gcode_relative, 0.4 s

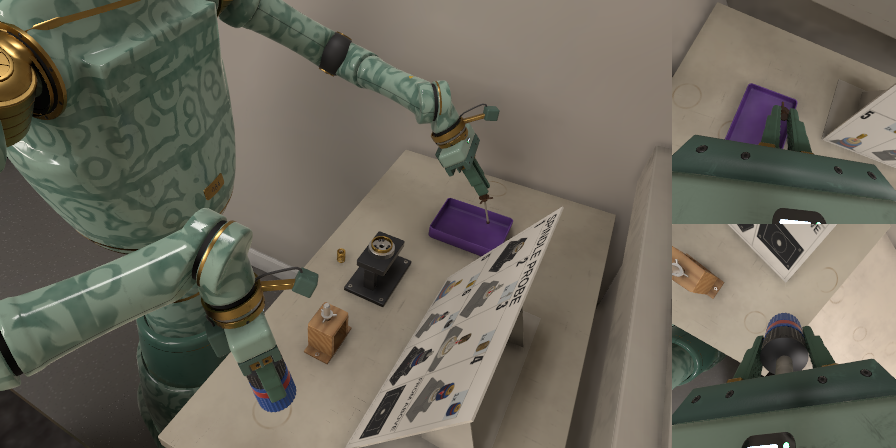R 394 -285 190, 25 -3 -97, 67 -72 20, 52. L 599 276 157, 63 -2 -78, -2 -100 0, 11. Base. Camera 587 -573 755, -25 70 -67, 94 35 1

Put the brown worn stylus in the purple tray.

T1 G91 G1 X0.0 Y0.0 Z0.0 A0.0 B0.0 C0.0 S41.4
T2 G91 G1 X24.0 Y27.9 Z-22.5 A-0.3 B-2.3 C2.4 S7.4
